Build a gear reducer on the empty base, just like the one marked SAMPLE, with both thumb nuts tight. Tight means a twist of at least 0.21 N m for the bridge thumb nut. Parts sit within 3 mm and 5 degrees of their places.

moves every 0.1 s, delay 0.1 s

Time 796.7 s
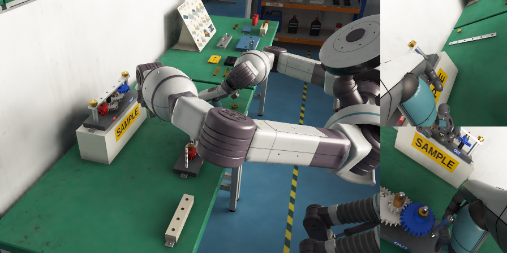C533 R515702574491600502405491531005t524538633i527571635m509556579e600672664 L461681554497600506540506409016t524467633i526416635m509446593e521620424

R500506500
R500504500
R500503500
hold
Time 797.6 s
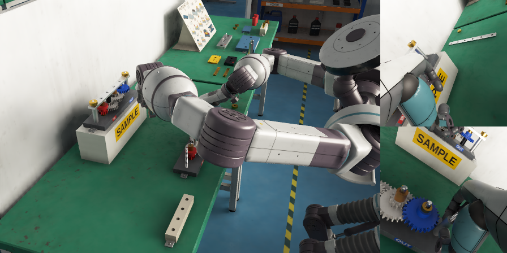C533 R515706574491600502405491531005t524538633i527571635m509556579e601674664 L461681554497600506540506409016t524467633i526416635m509446593e521620424

R500498500
R500493500t500499500i500501500
R500486500t500498500i500501500
R499473500t500495499i499505499m500500501
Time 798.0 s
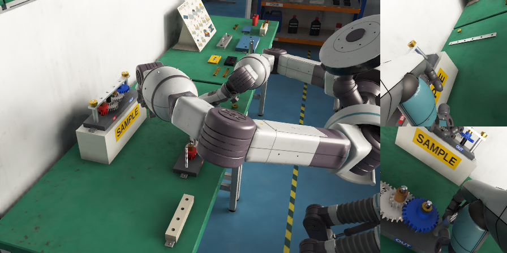C533 R515705574491600502405491531007t524537633i527573636m509556579e601674664 L461681554498600506540506409016t524467633i526416635m509446593e521620424

R497462502t500492501i499511499m500499506e495479500
R487456507500499500500t500491501i498513500m500498509e495475499
R475457514t500492500i498513500m500498509e494476497
R462466521500498500500t500496499m500500507e494482496
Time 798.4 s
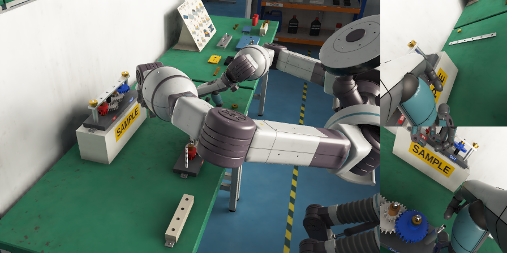C533 R513691575491600502405491531020t524529634i526583635m509554584e599667664 L461681554498600506540506408016t524467633i526416635m509446593e521620424

R454477525t500499499m500501505e493489496
R449486528500498500500t500502500i500501500e492495495
R448492528500498500500m500500502e491498494
R448496529500498501500t500501500e489499492
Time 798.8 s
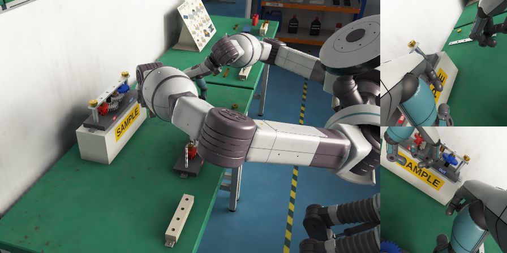C533 R496680584492600502404492528027t524525633i525590635m509555592e596661662 L461681554498600506540506409016t524467633i526416635m509446593e521620424

R448499529501498502500e489501492
R448501529501498502500e487501490
R447502529500498501500e485500488
R447503529500498501500e483500486
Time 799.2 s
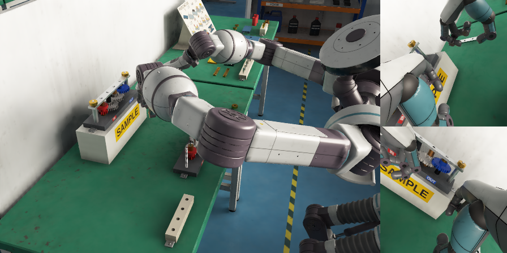C533 R473679597492600502403492525026t524526633i525590635m509554592e589661657 L461681554497600506540506409016t524467633i526416635m509446593e521619424

R447502529501498502500e481500484
R447502529501498502500e480500482
R447504528501498502500e478500479
R447506529501498502500e476500476
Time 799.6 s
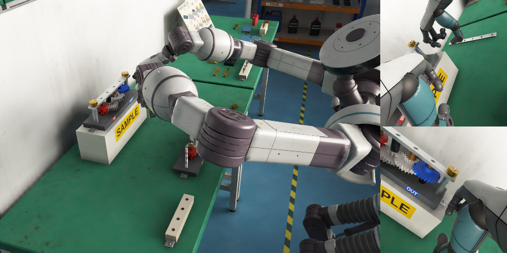C533 R454680607492600501403492522026t524526633i525590635m509554592e583660652 L461681554497600506540506409016t524467633i526416635m509446593e521620424

R448509528501498502500e474498473
R449516528e474500470
R452522526501499501500
R461528521501499501500
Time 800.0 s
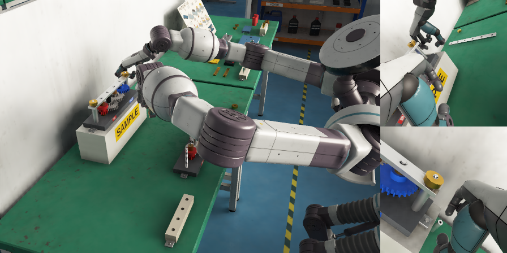C533 R434683619492600501402492519026t524526633i525590635m509554592e572659640 L461681554497600506540506409016t524467633i526416635m509446593e521620424

R472531515
R484530509
R493525505501500502500
R498517501
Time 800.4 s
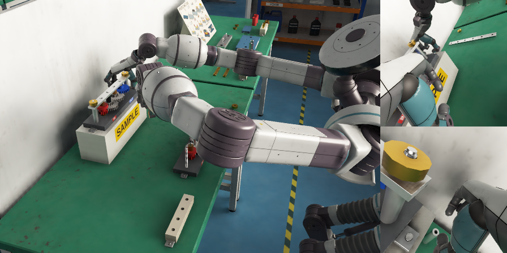C533 R421695626492600501402492518026t524526633i525590635m509554592e564663629 L461681554498600506540506409016t524467633i526416635m509446593e521620424

R500512500
hold
R499502500
hold
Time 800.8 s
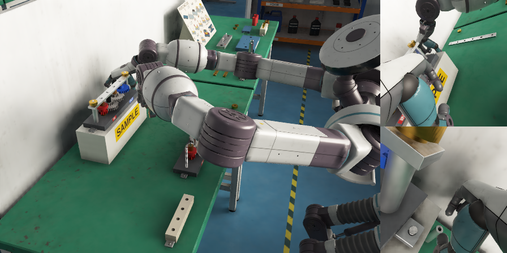C533 R421699626491600502402491518026t524526633i525590635m509554592e565665630 L461681554497600506540506408016t524467633i526416635m509446593e521620424

R500500500
hold
R501504500t500503500i500497500
R500511500t500505500i500495500
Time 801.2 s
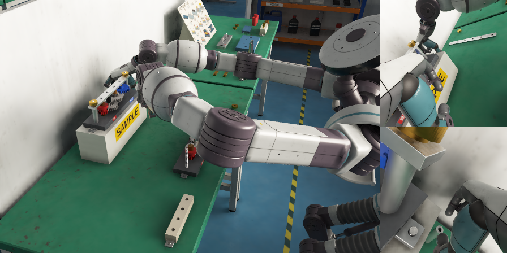C533 R421699626491600502402491518026t524526633i525590635m509554592e564665630 L461681554497600506540506409016t524467633i526416635m509446593e521620424

R500518500
R500521500t500503500i500495500e502508502
R501520500t500502500i500495500
R501516500i500495500
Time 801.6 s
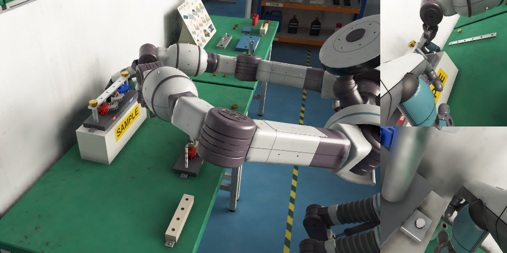C533 R421706626491600502402491518018t524531633i525584635m509554592e565668630 L461681554498600506540506409016t524467633i526416635m509446593e521620424

R501512500t500502500i500495500
R500507500t500503500i500495500
Rt500504500i500495500
Rt500504500i501495500
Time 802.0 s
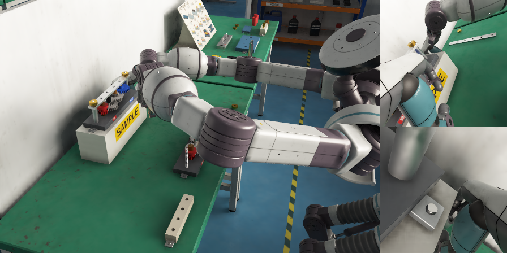C533 R421710626491600502402491518012t524534633i526578635m509554592e565670631 L461681554497600506540506409016t524467633i526416635m509446593e521620424

Ri501495500
R500501500t500503500i501495500
Rt500503500i500495500
Rt500499500i500499500
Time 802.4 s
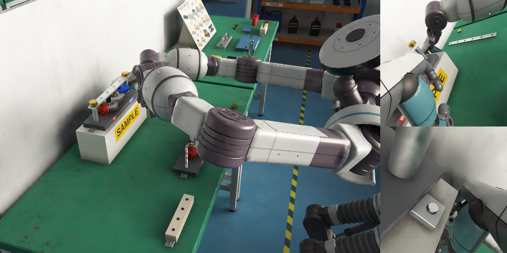C533 R421710626491600502402491518006t524537633i527573635m509554592e565670631 L461681554497600506540506409016t524467633i526416635m509446593e521620424

Rt500501499i500498499m500500499
Rt501504497i501497497m500499496
R500499500i501496498
R500495500t501506498i501494498m500500496
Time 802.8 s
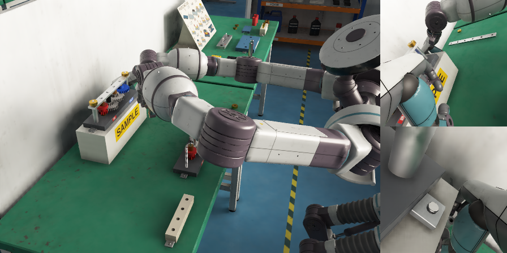C533 R421711626491600502402491518005t524538633i527572635m509554591e565671630 L461681554497600506540506409016t524467633i526416635m509446593e521620424

R500490500m500500496
R500486500m500500496
R500485500m500500496
R500486500m500500496
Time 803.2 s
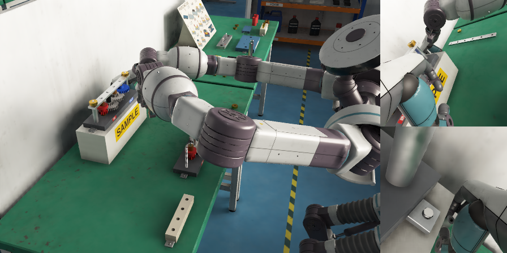C533 R421708626491600502402491518004t524538633i527571635m509554586e565669630 L461681554498600506540506408016t524467633i526416635m509446593e521620424

R500491500
Rm500500496
hold
hold
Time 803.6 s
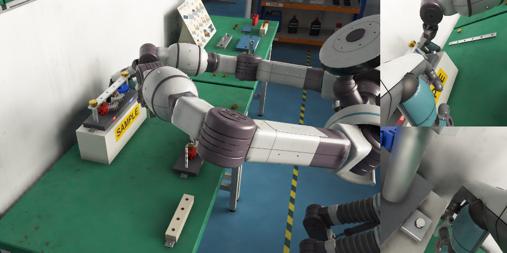C533 R421704626491600502402491518004t524538633i527571635m509554581e565667630 L461681554497600506540506409016t524467633i526416635m509446593e521620424

R500489500m500502499 L497500491
R500476500 L493500481
R500461500500499500500e496477497 L489499469
R500454498e496472495 L487499463
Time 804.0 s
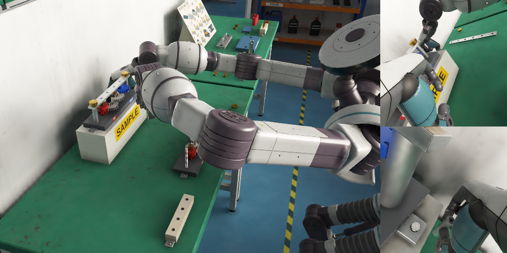C533 R421698626491600502402491518005t524538633i527571635m509556579e564663630 L459681549497600505540506408016t524467633i526416635m509446593e522621420

R500446499 L484500458
R500444499 L482500456
R499442500500499500500 L482500455e509514474
R500442499 L483499455e509515475
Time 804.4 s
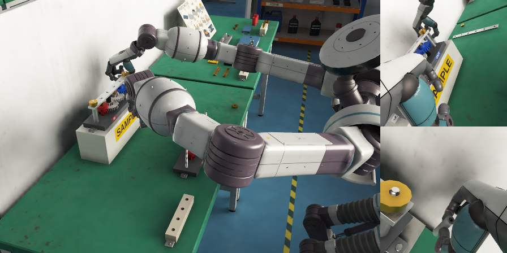C533 R421680625491600502402491517005t524538633i527571635m509556579e563654627 L453681534497600506540506409016t524467633i526416635m509446593e525625412

R502443497501499500500 L484500459
R505445492501499500500 L486500465
R513455479500498500500 L490500474
R521468467500497500500e512489516 L493500481
